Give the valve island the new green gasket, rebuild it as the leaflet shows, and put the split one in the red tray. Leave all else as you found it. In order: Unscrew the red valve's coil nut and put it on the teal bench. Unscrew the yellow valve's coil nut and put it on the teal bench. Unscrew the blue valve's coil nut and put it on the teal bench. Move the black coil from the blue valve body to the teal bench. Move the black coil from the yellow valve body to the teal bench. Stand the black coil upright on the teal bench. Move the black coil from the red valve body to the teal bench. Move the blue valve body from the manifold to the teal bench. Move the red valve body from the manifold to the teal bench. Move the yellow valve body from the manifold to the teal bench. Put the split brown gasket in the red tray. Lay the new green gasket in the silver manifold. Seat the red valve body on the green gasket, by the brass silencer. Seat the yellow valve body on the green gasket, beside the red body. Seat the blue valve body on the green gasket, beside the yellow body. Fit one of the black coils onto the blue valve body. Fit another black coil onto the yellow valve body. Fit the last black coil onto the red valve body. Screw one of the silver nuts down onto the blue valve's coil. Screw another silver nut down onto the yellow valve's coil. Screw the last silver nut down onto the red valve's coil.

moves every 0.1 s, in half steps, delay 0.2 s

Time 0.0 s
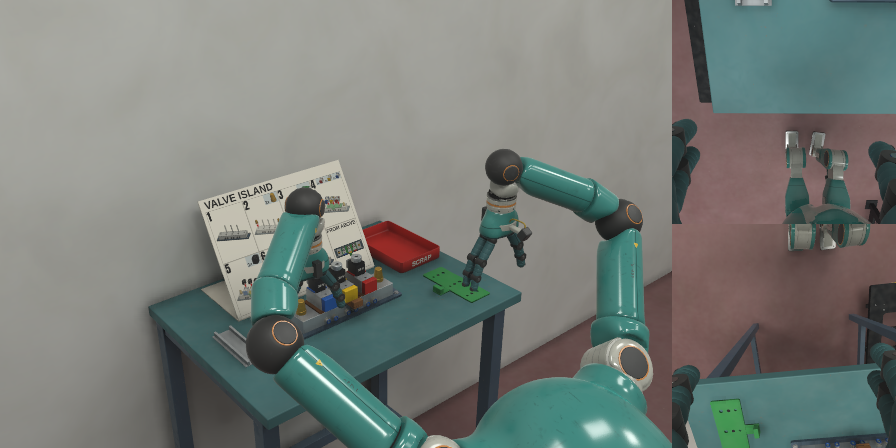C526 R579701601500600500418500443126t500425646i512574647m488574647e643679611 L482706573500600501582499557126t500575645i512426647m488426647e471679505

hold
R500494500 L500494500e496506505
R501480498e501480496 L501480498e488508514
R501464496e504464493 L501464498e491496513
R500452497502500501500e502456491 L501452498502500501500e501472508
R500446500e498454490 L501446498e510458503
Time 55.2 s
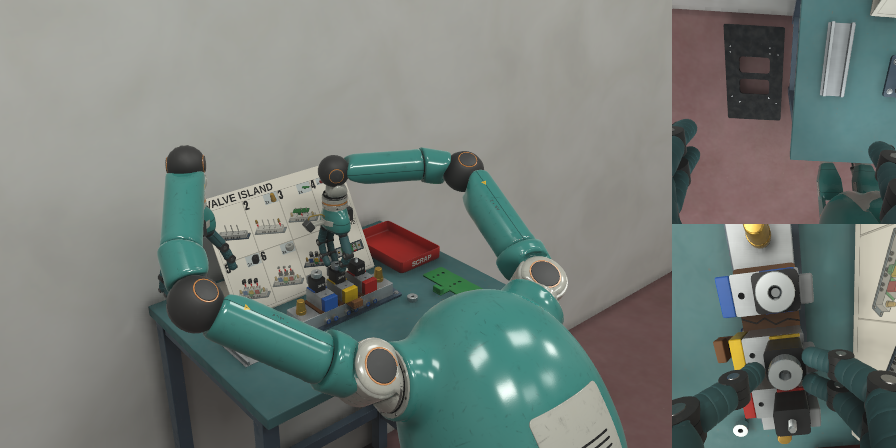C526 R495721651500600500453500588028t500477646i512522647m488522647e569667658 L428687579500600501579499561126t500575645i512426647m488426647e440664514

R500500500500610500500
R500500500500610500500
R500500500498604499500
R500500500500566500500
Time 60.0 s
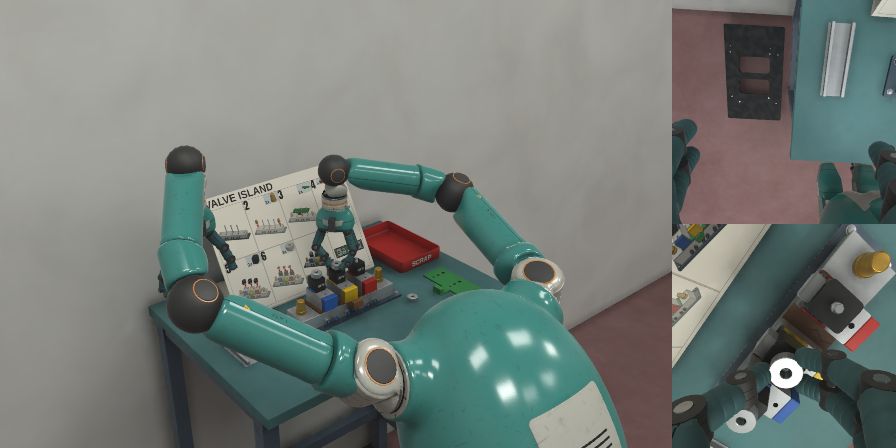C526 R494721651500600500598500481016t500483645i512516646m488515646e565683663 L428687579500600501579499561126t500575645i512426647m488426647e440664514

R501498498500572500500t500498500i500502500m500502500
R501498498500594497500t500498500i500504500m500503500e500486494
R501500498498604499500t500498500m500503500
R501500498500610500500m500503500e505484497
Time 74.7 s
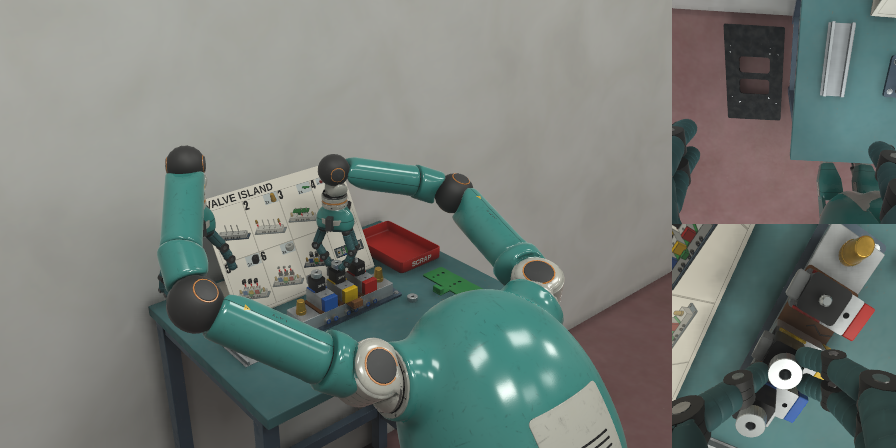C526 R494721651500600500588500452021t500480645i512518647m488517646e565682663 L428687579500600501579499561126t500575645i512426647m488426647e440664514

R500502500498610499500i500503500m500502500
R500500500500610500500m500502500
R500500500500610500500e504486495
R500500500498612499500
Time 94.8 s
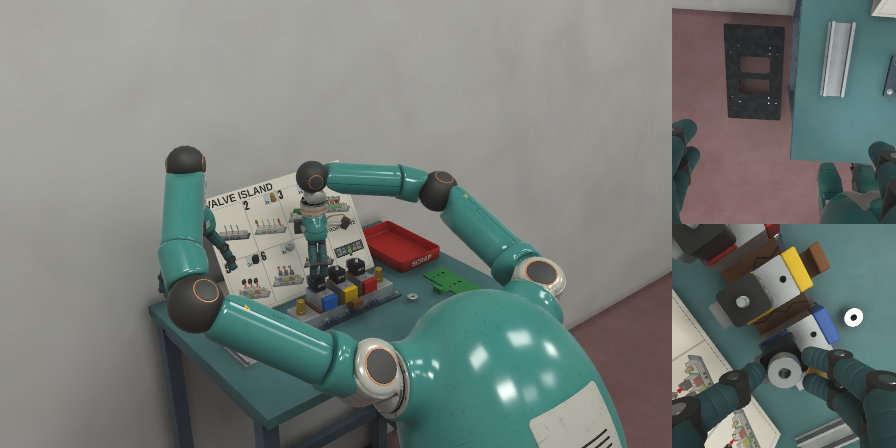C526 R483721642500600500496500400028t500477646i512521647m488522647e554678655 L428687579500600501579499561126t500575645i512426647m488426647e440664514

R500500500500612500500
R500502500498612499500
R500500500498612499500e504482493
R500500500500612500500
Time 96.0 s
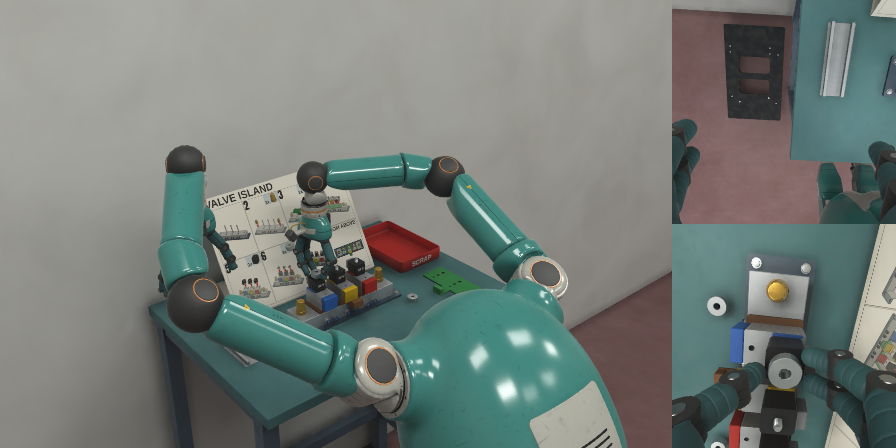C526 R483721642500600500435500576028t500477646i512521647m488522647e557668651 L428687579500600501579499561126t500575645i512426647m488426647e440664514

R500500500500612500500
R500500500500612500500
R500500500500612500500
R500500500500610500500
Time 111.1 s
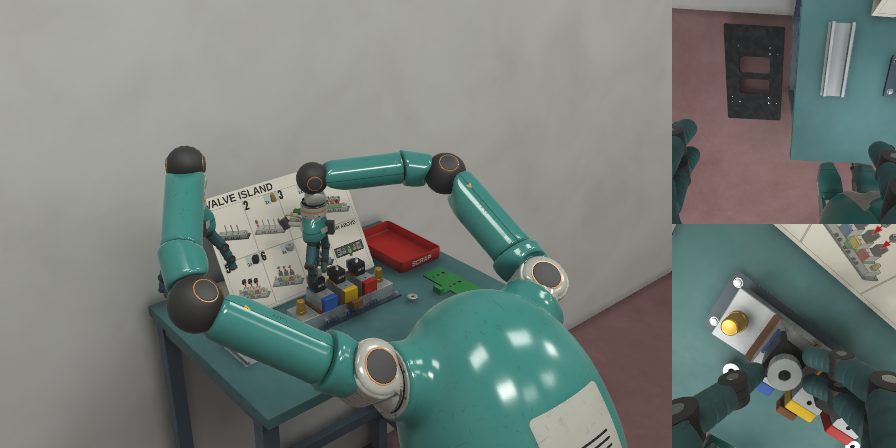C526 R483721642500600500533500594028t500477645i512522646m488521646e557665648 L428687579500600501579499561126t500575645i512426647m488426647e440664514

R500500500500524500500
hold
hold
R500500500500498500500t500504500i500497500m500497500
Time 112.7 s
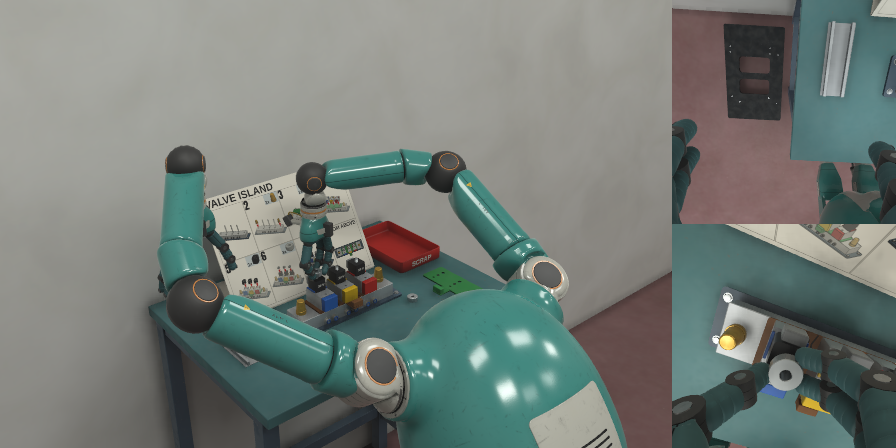C526 R483721642500600500542500591016t500482645i512516646m488515646e557664648 L428687579500600501579499561126t500575645i512426647m488426647e440664514

R500498503499388502500e498516511
R499498502499390502500
R499498502502390501500
R499498502500388500500e498518509
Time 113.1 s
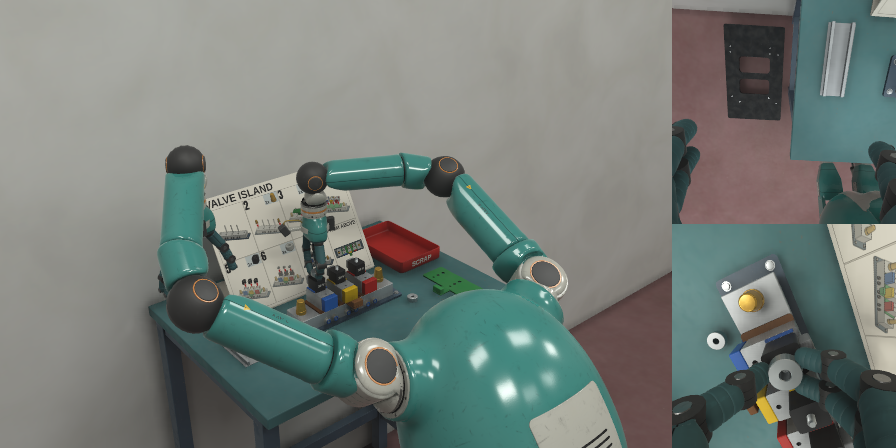C526 R483721642500600500453500588016t500482645i512516646m488515646e556669651 L428687579500600501579499561126t500575645i512426647m488426647e440664514

R499498502500388500500
R497498500499388502500e498514506
R498498499499390502500
R498498499500390500500
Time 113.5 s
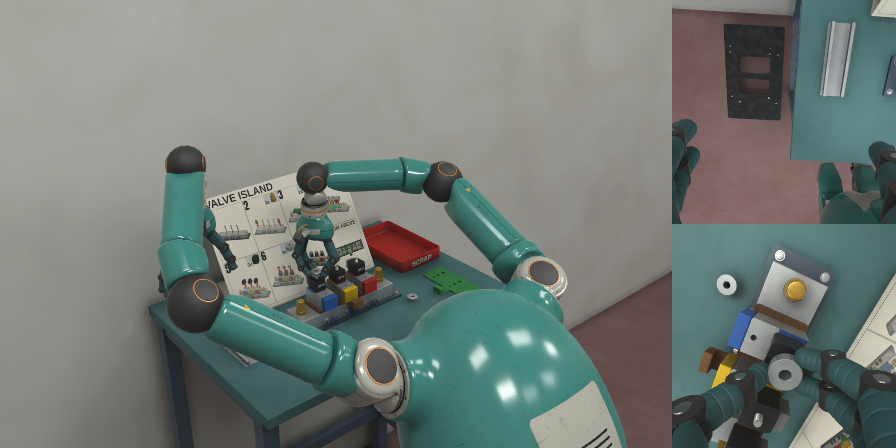C526 R483721642500600500406500534016t500482645i512516646m488515646e556672653 L428687579500600501579499561126t500575645i512426647m488426647e440664514

R498498499500388500500e496514505
R498498499499388502500
R498498499499388502500
R498498499502388501500e496510502
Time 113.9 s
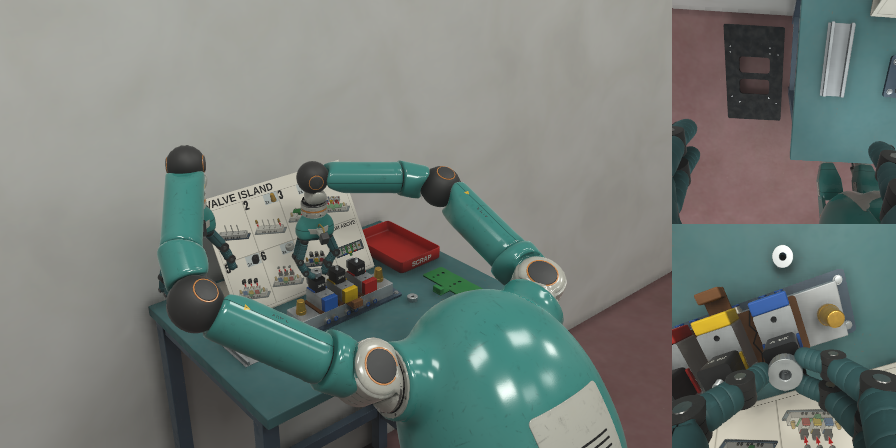C526 R483721642500600500417500445016t500482645i512516646m488515646e555676655 L428687579500600501579499561126t500575645i512426647m488426647e440664514

R498498499502388501500
R500498497500390500500
R500498497500390500500e496510502
R500498497500388500500
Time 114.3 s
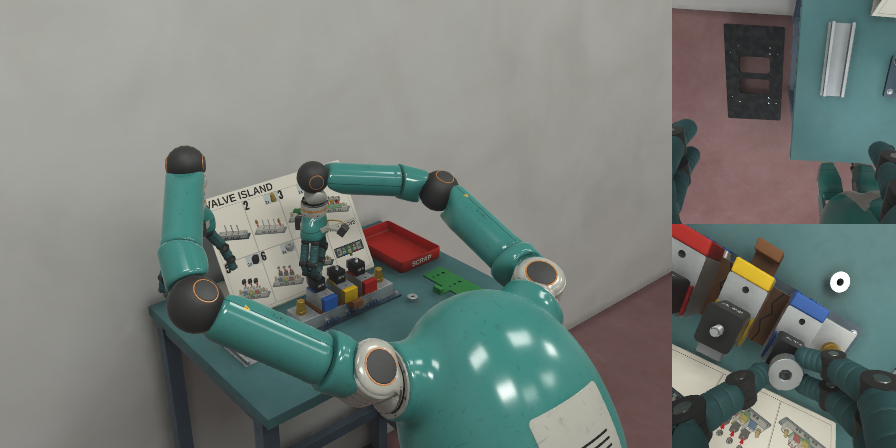C526 R483721642500600500485500401016t500482645i512516646m488515646e554680655 L428687579500600501579499561126t500575645i512426647m488426647e440664514

R501498498500388500500
R500498500500388500500e497508500
R500498500502388501500
R500498500502388501500
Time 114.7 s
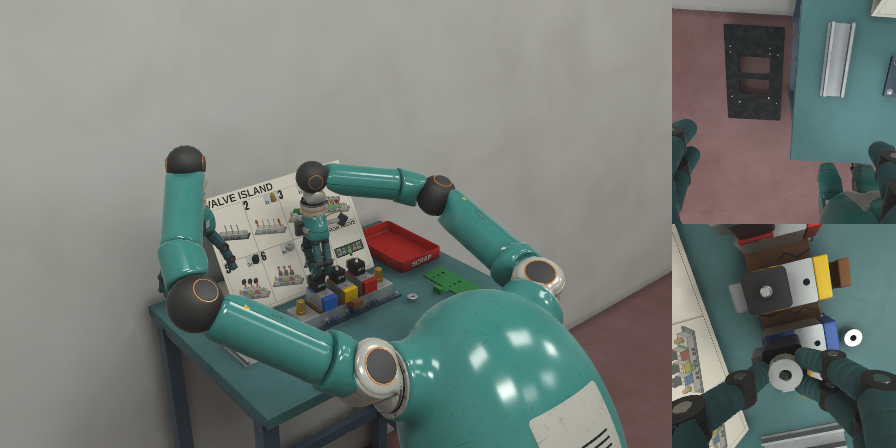C526 R482721642500600499563499423016t500482645i512516646m488515646e553682656 L428687579500600501579499561126t500575645i512426647m488426647e440664514

R500498500500396500500
R502498501500436500500e502502501
R502498501
R502498501500496500500
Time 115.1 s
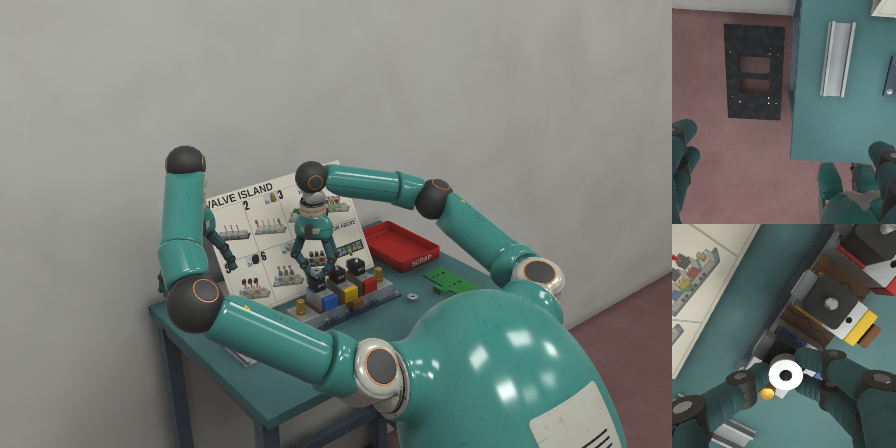C526 R482721642501600500598499478016t500482645i512516646m488515646e552684656 L428687579500600501579499561126t500575645i512426647m488426647e440664514

hold
hold
R502498501500506500500t500512496i500492497m500492497
R502498501500518500500t500504499i500497499m500497499
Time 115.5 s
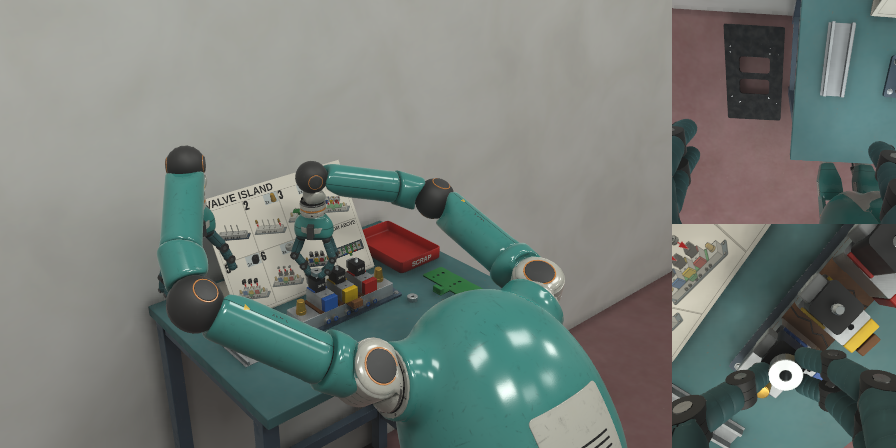C526 R482721642500600500599499483016t500482645i512516646m488515646e552684656 L428687579500600501579499561126t500575645i512426647m488426647e440664514

R502498501500544500500t500499500i500501500m500501500
R502498501500572500500t500498500i500502500m500502500
R500498500500594500500t500497499i500504500m500503500e504488498
R500500500501606498500m500502500
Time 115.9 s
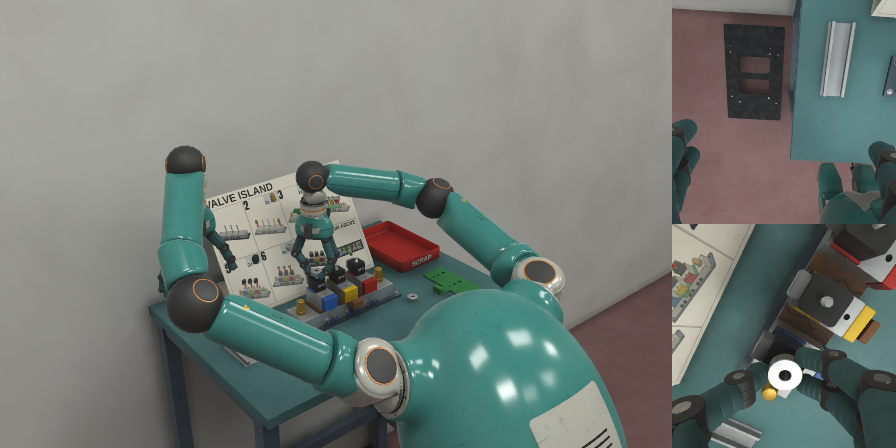C526 R483721642500600500592500461019t500480646i512517646m488517646e552683656 L428687579500600501579499561126t500575645i512426647m488426647e440664514

R500500500501610498500e504484495
R500502500498610499500t500499500i500502500m500503500
R500500500499610502500
R500500500500612500500e505484497
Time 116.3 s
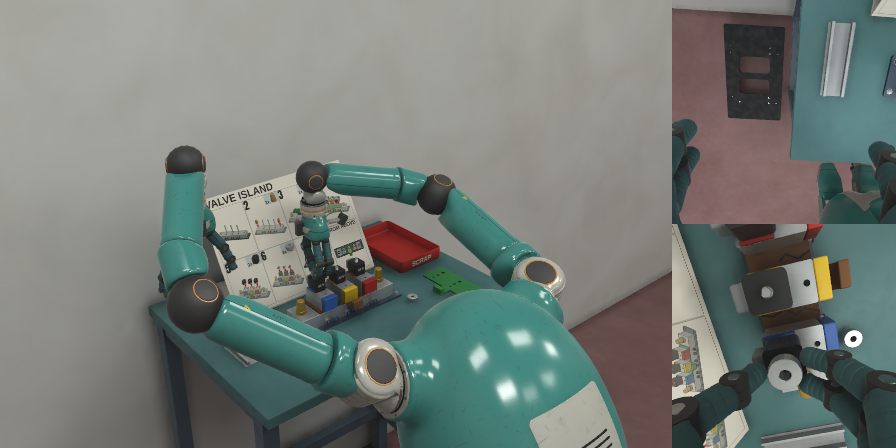C526 R483721642500600500527500404025t500478645i512520646m488519646e554680655 L428687579500600501579499561126t500575645i512426647m488426647e440664514

R500500500498612499500
R500500500498612499500m500501500
R500500500498610499500e504486495
R501500498500610500500
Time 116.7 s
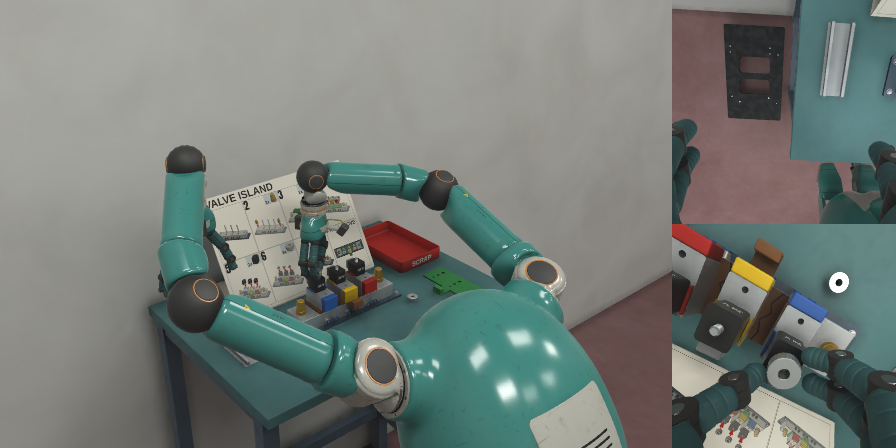C526 R483721642500600500447500415027t500478645i512521646m488521646e554678655 L428687579500600501579499561126t500575645i512426647m488426647e440664514

R501500498500612500500
R500500500500612500500e502484494
R500500500500612500500
R500500500498610499500
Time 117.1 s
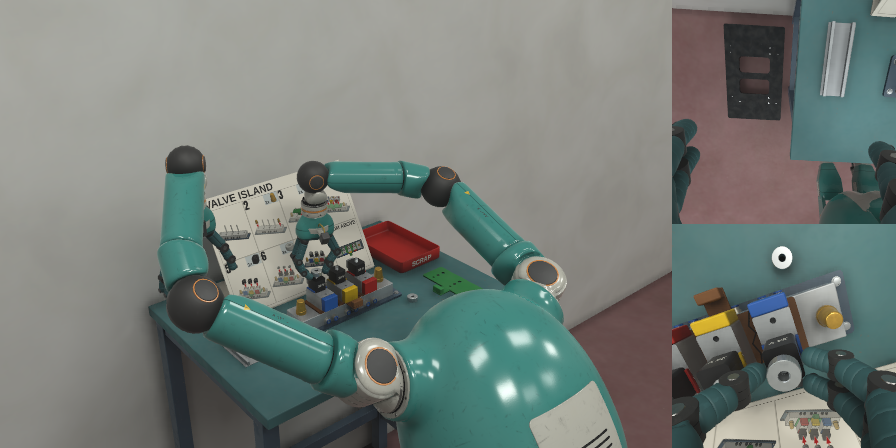C526 R483721642499600500402499482027t500478645i512521646m488522646e555674654 L428687579500600501579499561126t500575645i512426647m488426647e440664514

R500500500498610499500e502482491
R500500500500612500500
R501500498501612498500
R500500500498612499500e502480489
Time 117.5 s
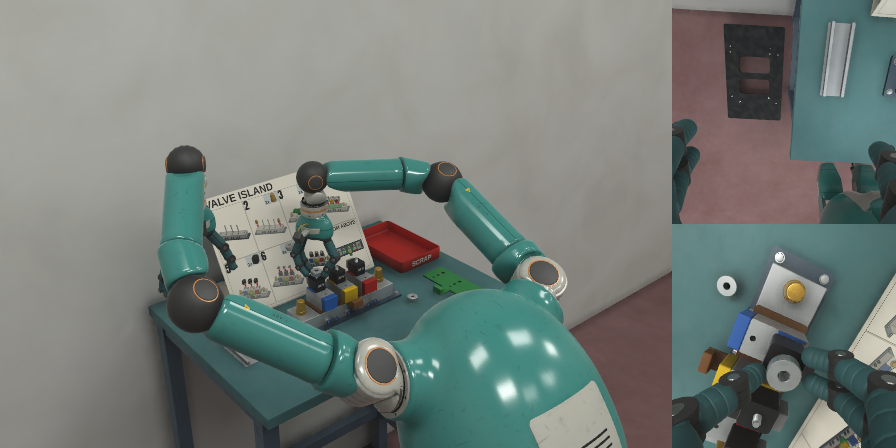C526 R483721642500600500421499561027t500478645i512521646m488522646e556671652 L428687579500600501579499561126t500575645i512426647m488426647e440664514

R500500500500610500500
R500500500500610500500
R500500500500612500500e503480487
R500500500501612498500
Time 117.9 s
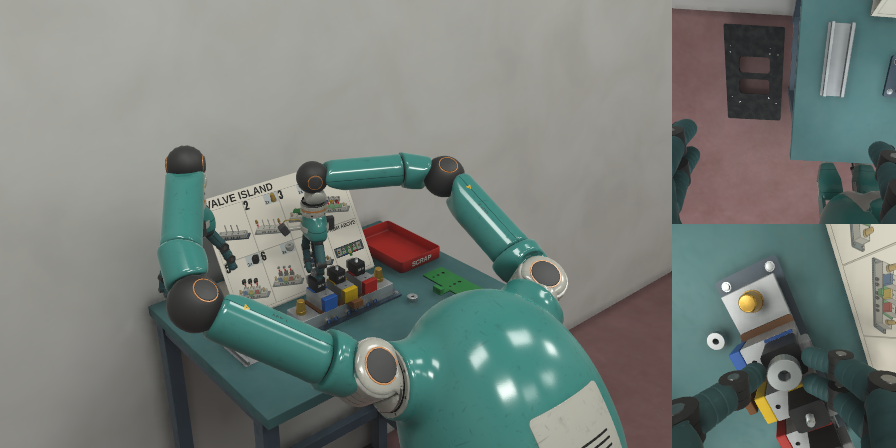C526 R483721642500600500492500600027t500478645i512521646m488522646e557667650 L428687579500600501579499561126t500575645i512426647m488426647e440664514

R501500498501610498500
R500500500500602500500e502480486
R500500500500566500500
R500498500500524500500
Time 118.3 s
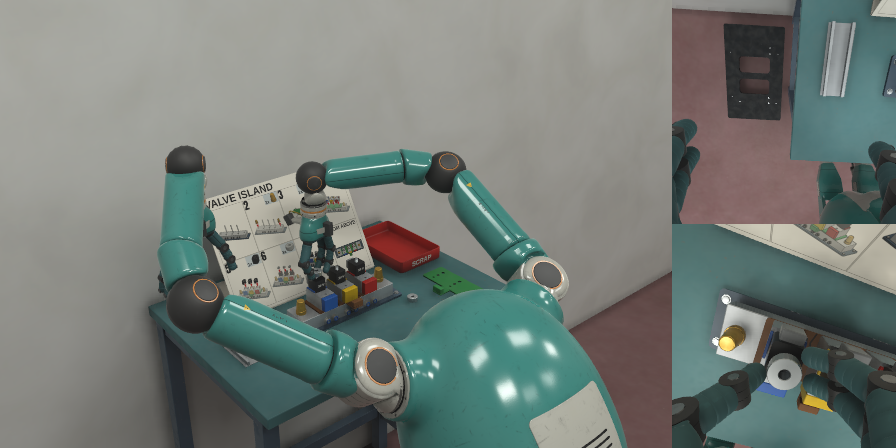C526 R483721642500600500560499580027t500478645i512521646m488522646e557664648 L428687579500600501579499561126t500575645i512426647m488426647e440664514

hold
hold
R500500500500498500500t500504500i500496500m500495500
R500500500500496500500
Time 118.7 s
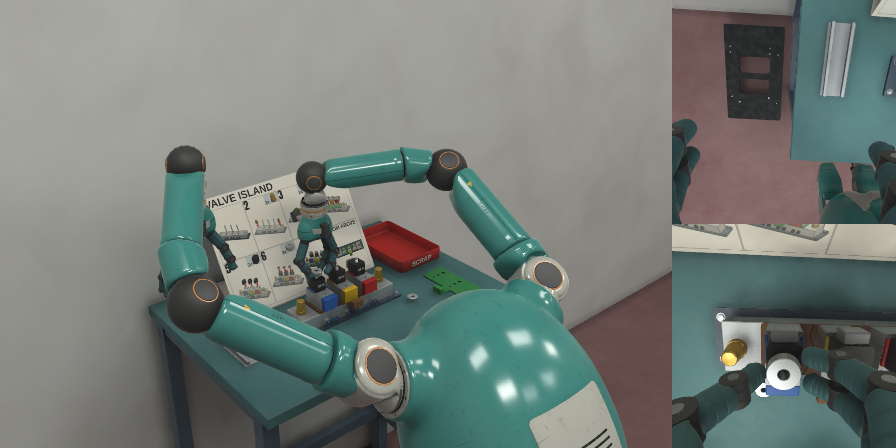C526 R483721642500600500574500567027t500478645i512521646m488522646e557662646 L428687579500600501579499561126t500575645i512426647m488426647e440664514

R500500500500494500500
R500500500500494500500t500498500i500496500m500495500
R502500501500496500500
R502500501500496500500t500504499i500499499m500498499
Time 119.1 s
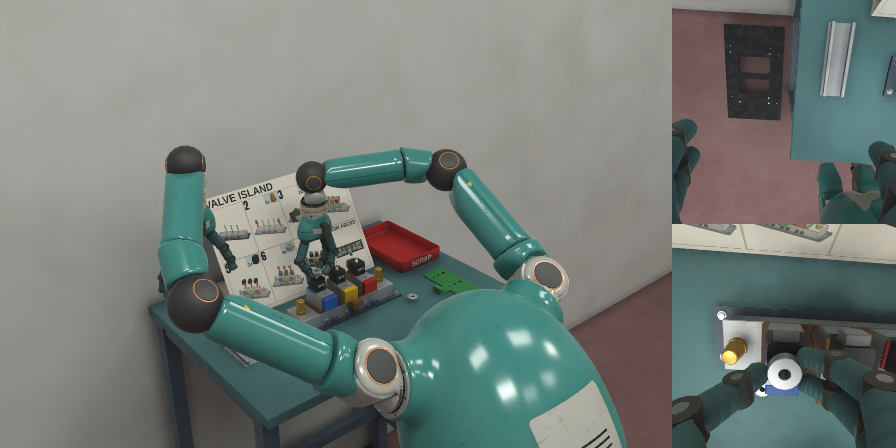C526 R483721642500600500572500569021t500480645i512518646m488517646e557662646 L428687579500600501579499561126t500575645i512426647m488426647e440664514

R500502500500490500500t500511497i500495498m500495498
R498502499500480500500t500517494i500491496m500491496
R500500500500462500500i500490496m500490496
R502500501500442500500i500489496m500489496
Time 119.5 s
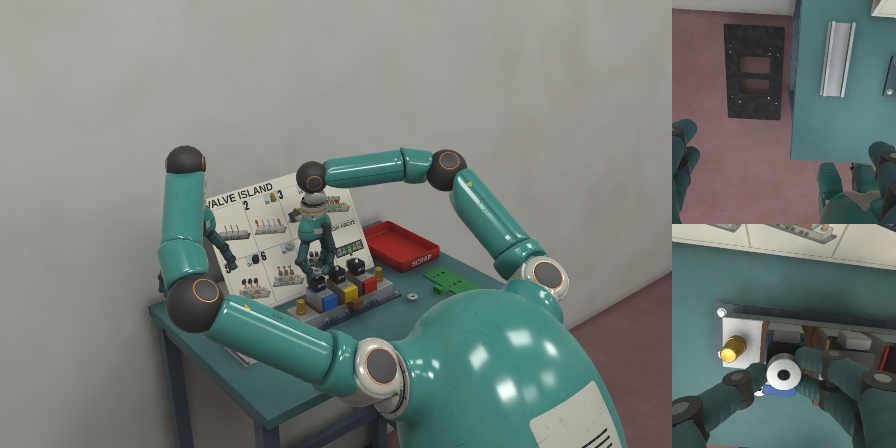C526 R483721642500600500568500574018t500481645i512516646m488515646e557662647 L428687579500600501579499561126t500575645i512426647m488426647e440664514

R502500501500418500500t500514495e498512509
R500500500500398500500
R500498500499390502500
R500498500499388502500e500518513
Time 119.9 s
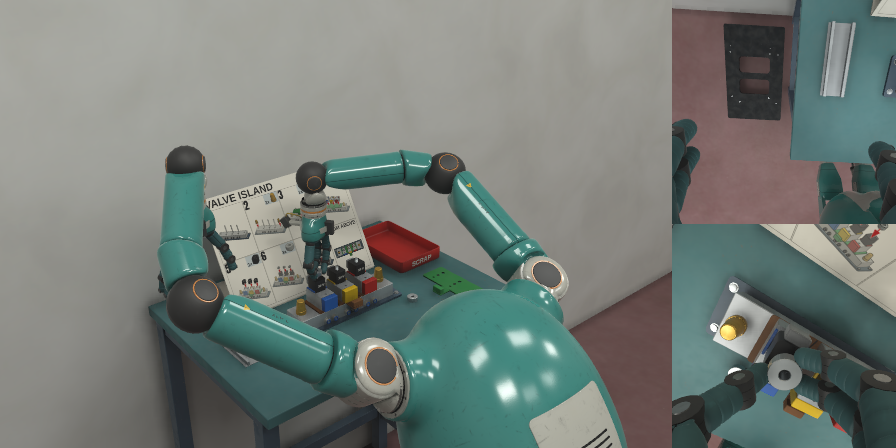C526 R483721642500600501513499599016t500482645i512516645m488514646e557666649 L428687579500600501579499561126t500575645i512426647m488426647e440664514

R500498500500390500500
R498498499500390500500e498514506
R498498499499388502500
R498498499499388502500
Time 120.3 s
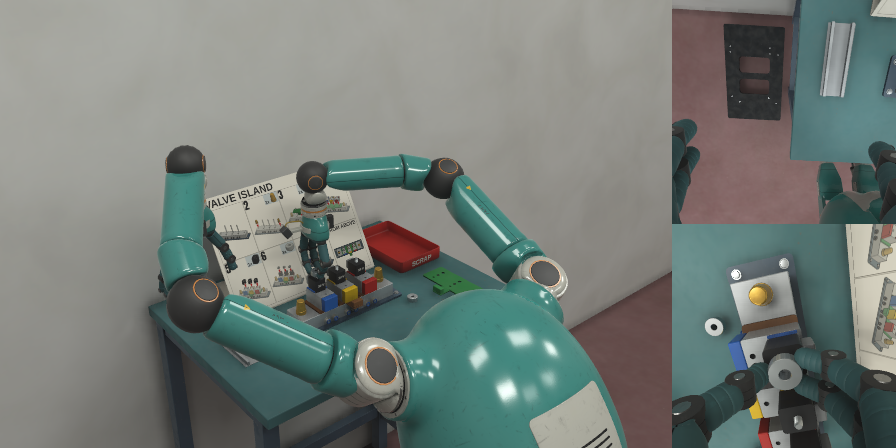C526 R483721642500600500436500577016t500482645i512516645m488514646e556670652 L428687579500600501579499561126t500575645i512426647m488426647e440664514

R498498499502388501500e498512506
R498500499502388501500
R498498499500388500500
R498498499500390500500e493516505
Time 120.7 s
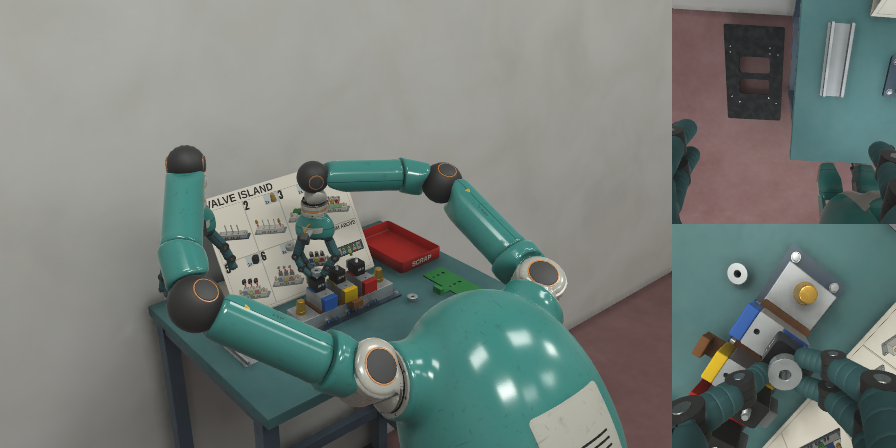C526 R483721642500600501401500514016t500482645i512516645m488514646e556673653 L428687579500600501579499561126t500575645i512426647m488426647e440664514

R498498496499390502500
R498498496499388502500e495512503
R500498497500388500500
R500498497500388500500
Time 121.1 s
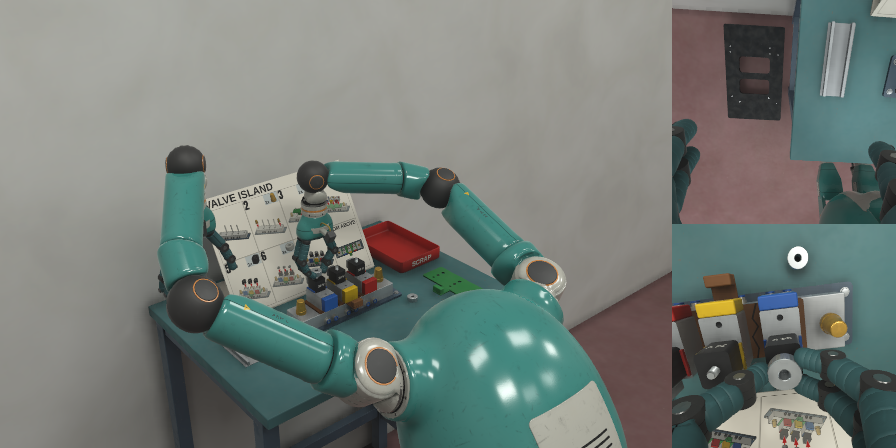C526 R483721642499600500423499436016t500482645i512515645m488514646e555676655 L428687579500600501579499561126t500575645i512426647m488426647e440664514

R500498497500388500500e496510502
R500498497500388500500
R500498497502388501500
R500498497500388500500e497508500
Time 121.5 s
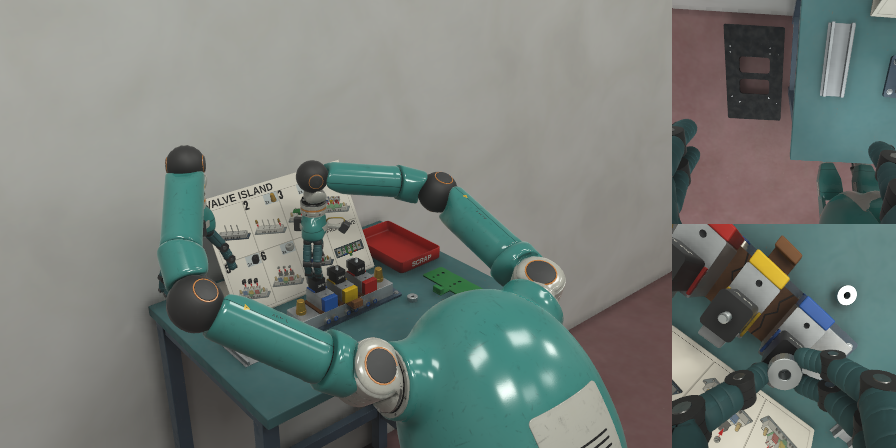C526 R483721642500600500506500400016t500482645i512515645m488514646e554680655 L428687579500600501579499561126t500575645i512426647m488426647e440664514

R500498497500388500500
R500498497500390500500
R500500500499390502500e497512503
R500500500499396502500
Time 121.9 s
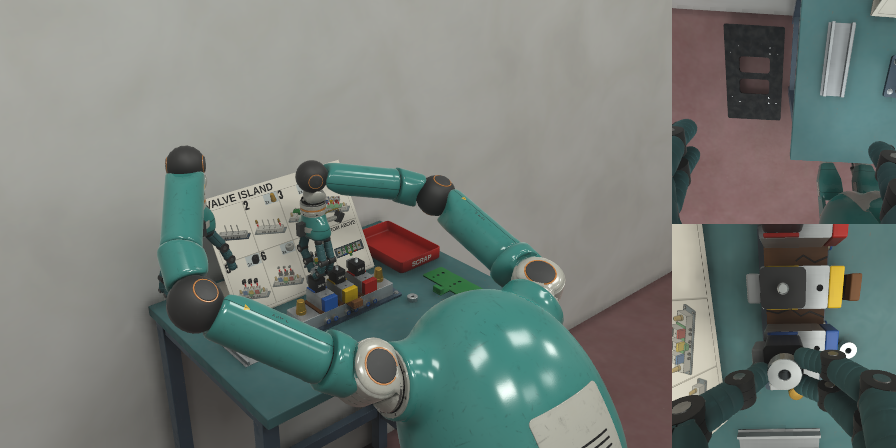C526 R483720642500600500571500430016t500482645i512515645m488514646e553681655 L428687579500600501579499561126t500575645i512426647m488426647e439664514

R500496500500434500500
R500494500
R500494500t500515494i500490497m500490496
R500496500502500501500
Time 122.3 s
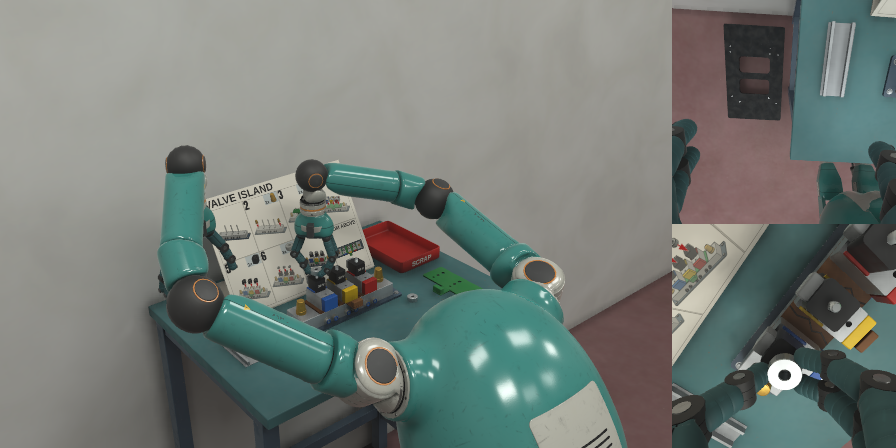C526 R483720642501600500598499482016t500482645i512516645m488514646e552683656 L428687579500600501579499561126t500575645i512426647m488426647e440664514

hold
R500500500
R500498500
R501484498
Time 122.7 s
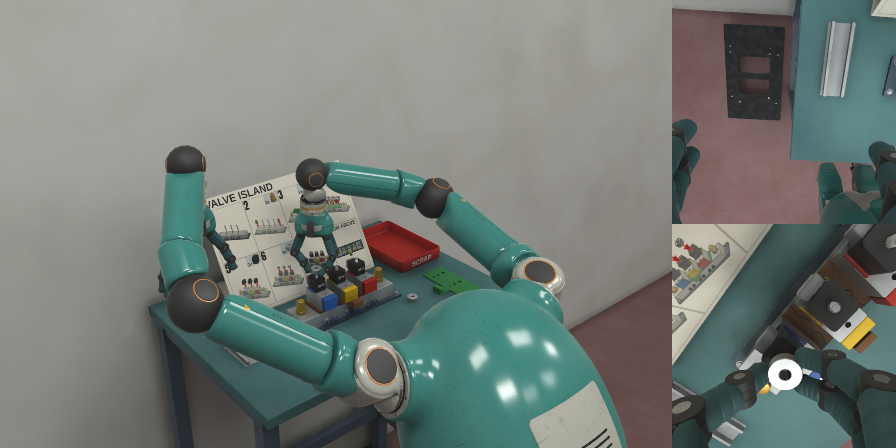C526 R483719642500600500598500483016t500482645i512516646m488514646e552683655 L428687579500600501579499561126t500575645i512426647m488426647e440664514

R501468496500502500500e501478490
R507468485500516500500e508460488
R515480473498538499500e514464493
R519498466498568499500e516478500
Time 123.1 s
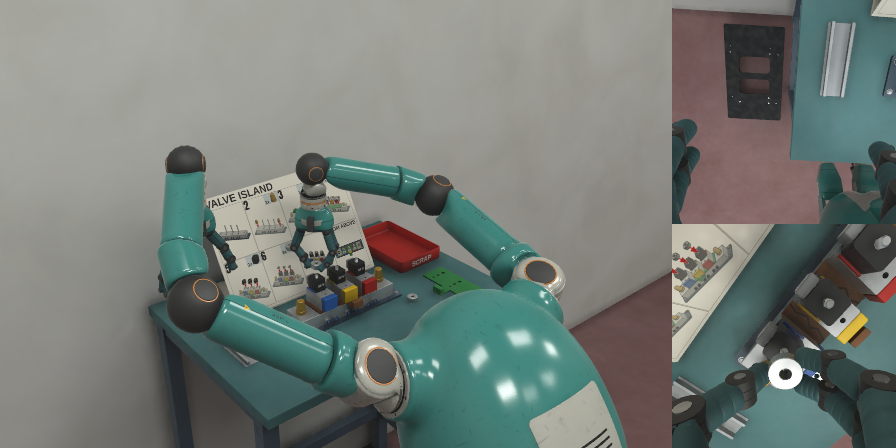C526 R483714640500600500597500478016t500482645i512516646m488514646e553678654 L428687579500600501579499561126t500575645i512426647m488426647e440664514

R519516463500594500500e515494507
R520528459500600500500e512504510
R522534456498598499500e511502509
R525538453498600499500e513494506
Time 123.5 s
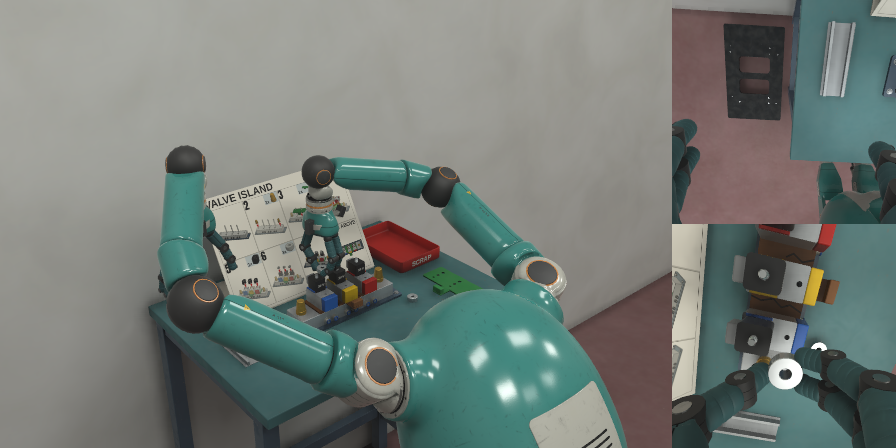C526 R487716633500600500573500432016t500482645i512516646m488514646e555676654 L428687579500600501579499561126t500575645i512426647m488426647e440664514

R527538450500606500500
R527540447498608499500
R526538448498610499500e507488498
R522536456498610499500e505478491
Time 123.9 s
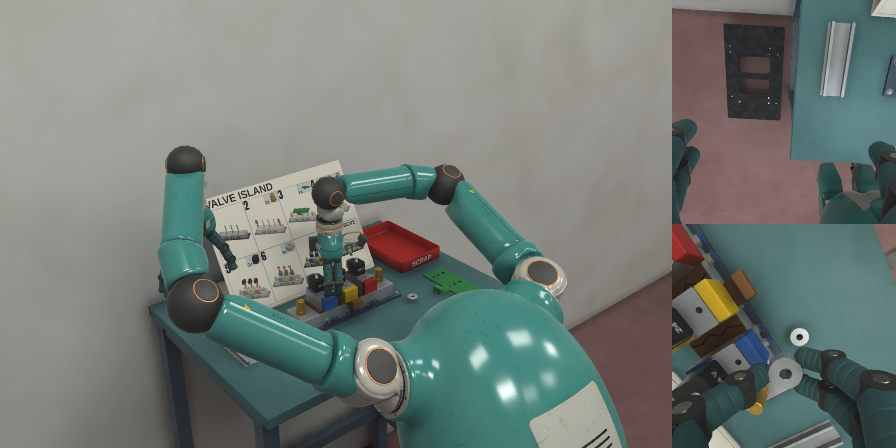C526 R493725621500600500496500400016t500482645i512516646m488514646e558675656 L428687579500600501579499561126t500575645i512426647m488426647e440664514

R519534466498608499500e503478490
R518544470498586499500
R516560469500554500500
R512568474500526500500
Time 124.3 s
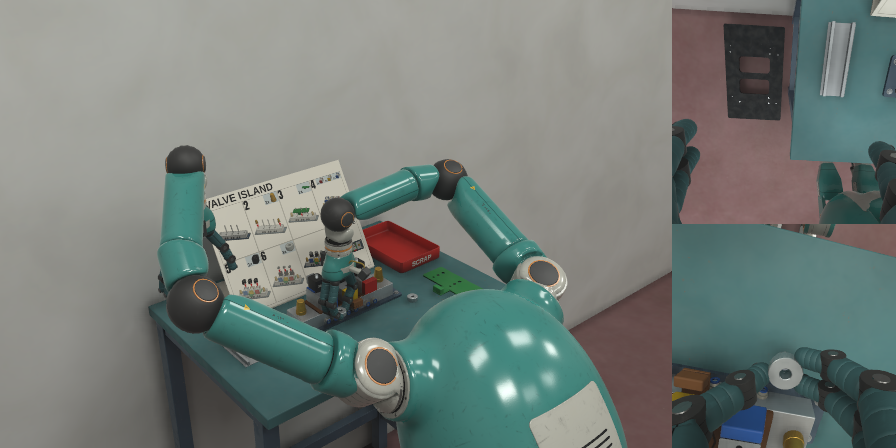C526 R497732614500600500433500426016t500482645i512516646m488514646e559671654 L428687579500600501579499561126t500575645i512426647m488426647e440664514

R507566485
R502550494
R501532498
R500514500
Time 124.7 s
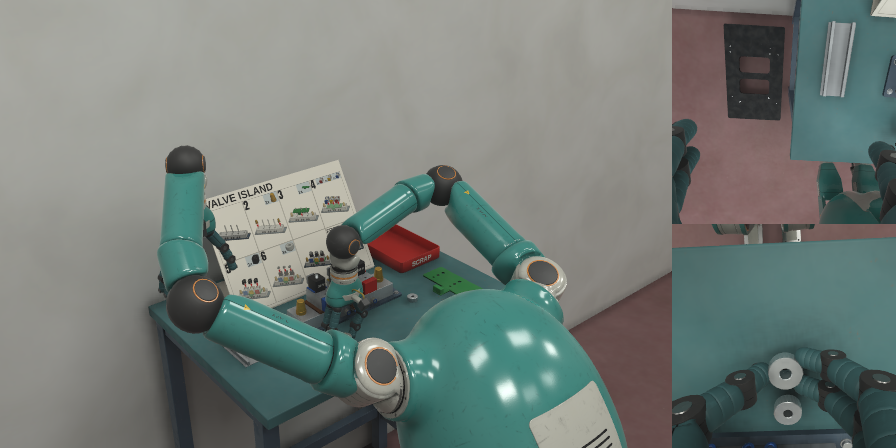C526 R499747609500600500421500439016t500482645i512516646m488514646e556676655 L428687579500600501579499561126t500575645i512426647m488426647e440664514

hold
hold
Rt500513495m500491497
R500502500t500506498i500495499m500496499
Rt500499500i500501500m500501500
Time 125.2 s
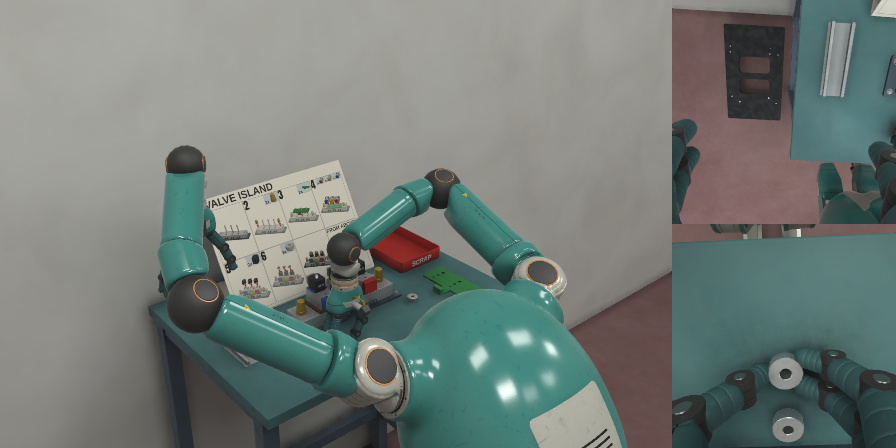C526 R499749609500600500421500438016t500482645i512516646m488514646e555677655 L428687579500600501579499561126t500575645i512426647m488426647e440664514

R500498500t500498500i500502500m500502500
R500484500t500497500i500503500m500503500e505486497
R499466502t500497500i500504500m500503500e510478495
R497448503t500491500i500509500m500511500e512474495
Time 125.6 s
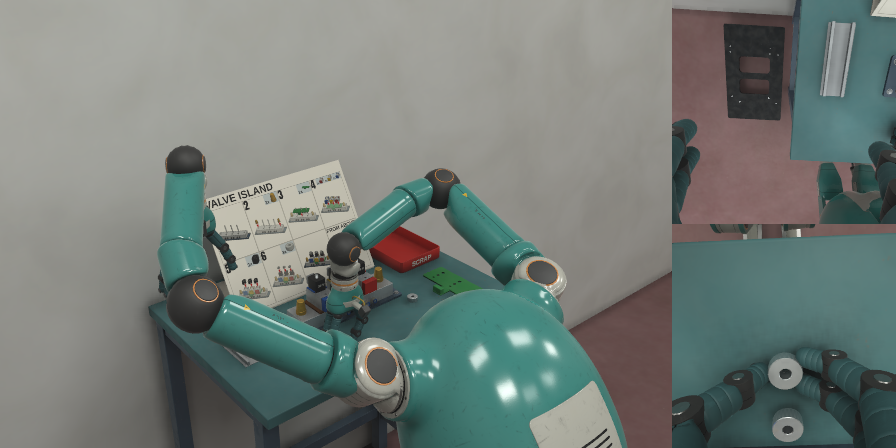C526 R499749609500600500421500438019t500480645i512518646m488516646e555677655 L428687579500600501579499561126t500575645i512426647m488426647e440664514

R496434507500498500500t500483500i500517500m500519500e514472493
R492430519500490500500t500483500i500518500m500519500e515478497
R485432529500474500500e511486499
R478440544500440500500e506498502
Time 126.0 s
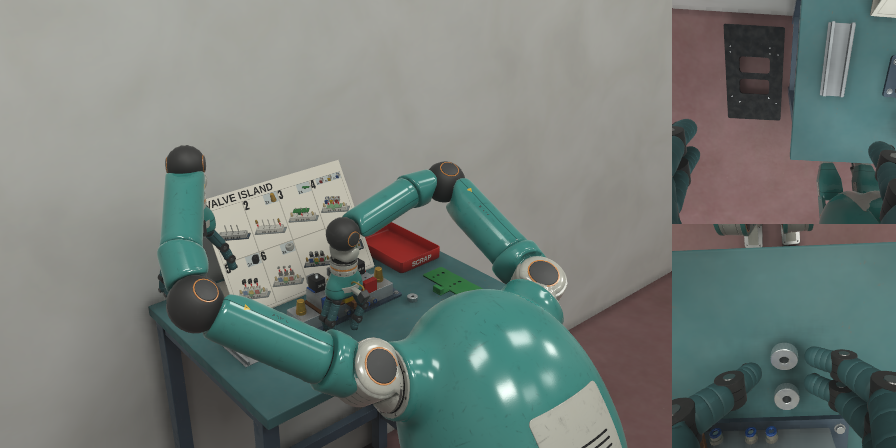C526 R499738610500600500421500438038t500471645i512527646m488526646e558672654 L428687579500600501579499561126t500575645i512426647m488426647e440664514

R471446555500410500500e496516507
R467450566500398500500e489528509
R463452571500398500500e485522503
R463454571502400501500e481512494
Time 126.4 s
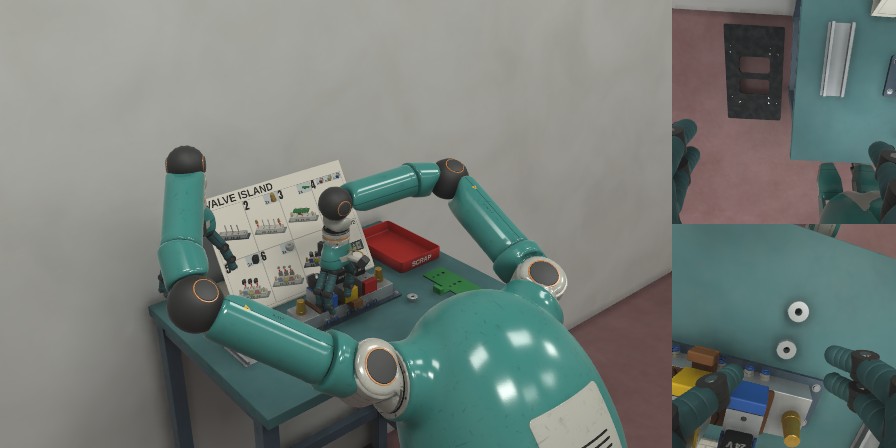C526 R494725619500600500453500412062t500460645i512539646m488539646e559672655 L428687579500600501579499561126t500575645i512426647m488426647e440664514

R464454569502402501500e481506489
R469466563502412501500e481506489
R474486552502424501500e481510492
R480510536502446501500e489514498
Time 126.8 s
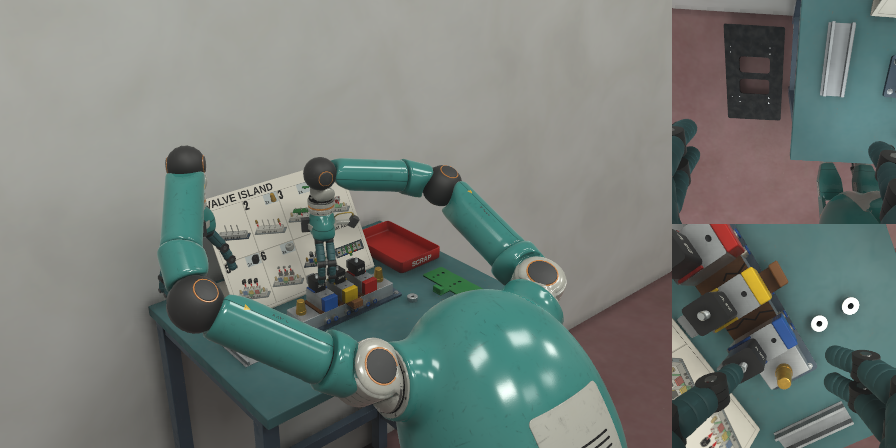C526 R486713636500600499533499406062t500460645i512539646m488539646e554675653 L428687579500600501579499561126t500575645i512426647m488426647e440664514

R489530519502474501500
R495530509
R499516504
hold
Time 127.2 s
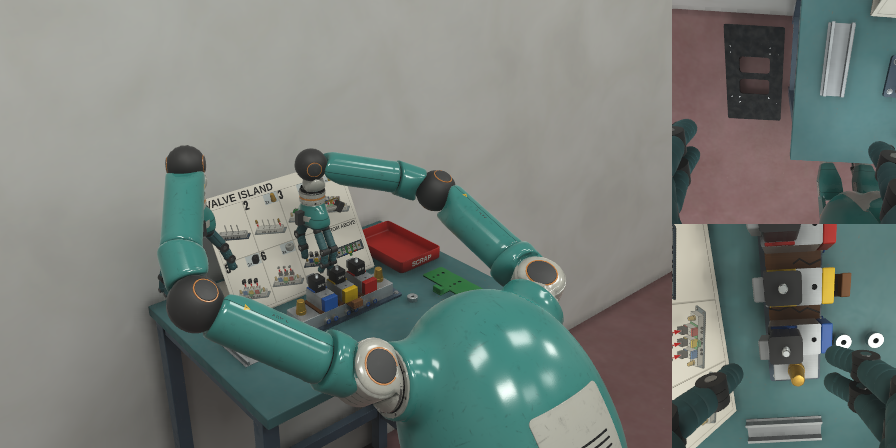C526 R482716643500600499562499421062t500460645i512539646m488539646e553679654 L428687579500600501579499561126t500575645i512426647m488426647e440664514

hold
R500514500t500504500i500496500m500496500
R500528500500502500500t500505500i500495500m500495500
R500538500t500505500i500495500
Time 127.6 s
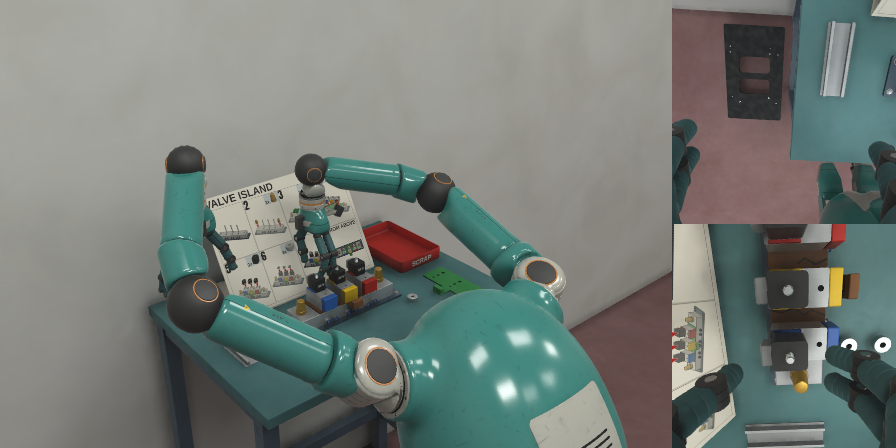C526 R482717643500600500562500421062t500460645i512539646m488539646e553680655 L428687579500600501579499561126t500575645i512426647m488426647e440664514

R500540500t500505500i500495500m500495500
R500536500t500505500i500495500m500495500
R500528500t500505500i500495500m500495500
R500514500t500505500i500495500m500495500
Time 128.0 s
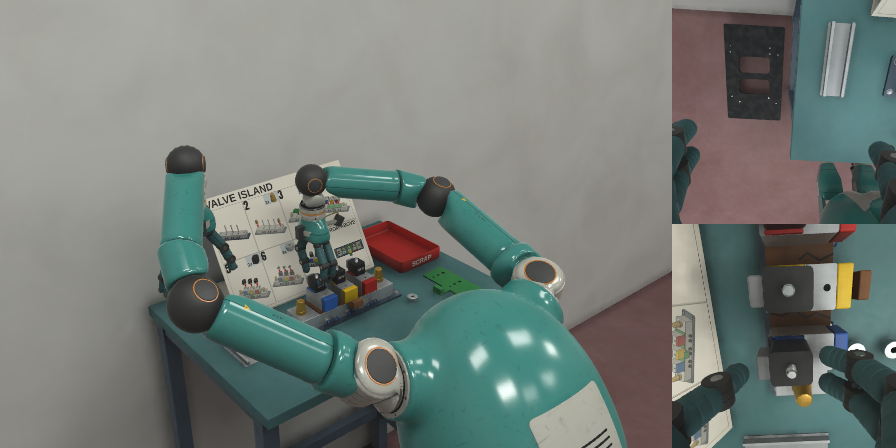C526 R482724643500600500561500421052t500465645i512534646m488534646e553683656 L428687579500600501579499561126t500575645i512426647m488426647e440664514

Rt500505500i500495500m500495500
Rt500500501i500500501m500500501
Rt500505499i500496499m500496499
Rt500511497i500492498m500492498
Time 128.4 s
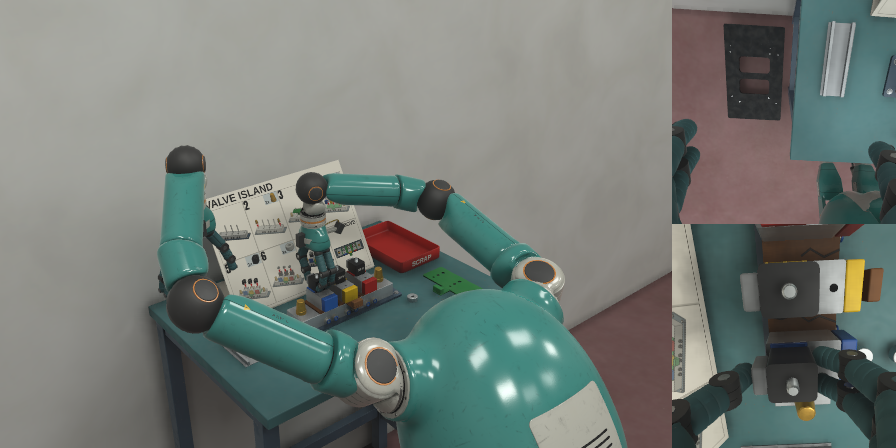C526 R482728643500600500561500421042t500470646i512529647m488529647e553685657 L428687579500600501579499561126t500575645i512426647m488426647e440664514

Rt500516495i500488497m500488497
R500498500
R501484498t500515496i500488497m500487497
R501468498
R500456500t500515496e498472487
R500448500e496466483
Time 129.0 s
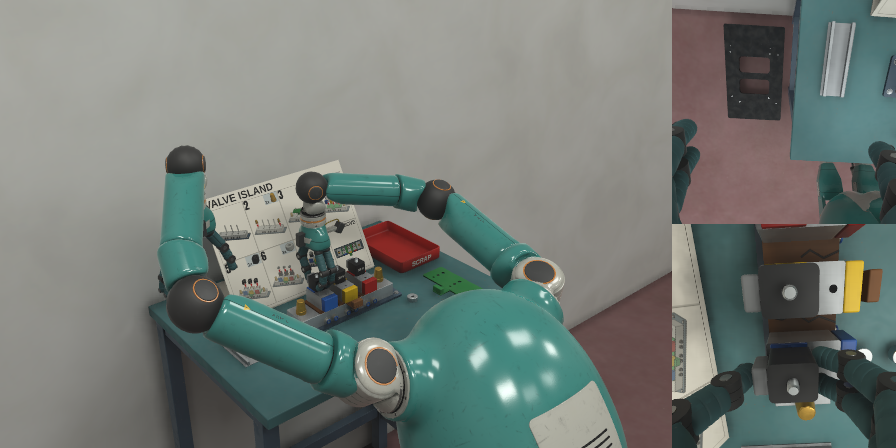C526 R482726643500600500561500421040t500472645i512529646m488528646e553684657 L428687579500600501579499561126t500575645i512426647m488426647e440664514

R498444496
R496448486
R494476461
R491512437
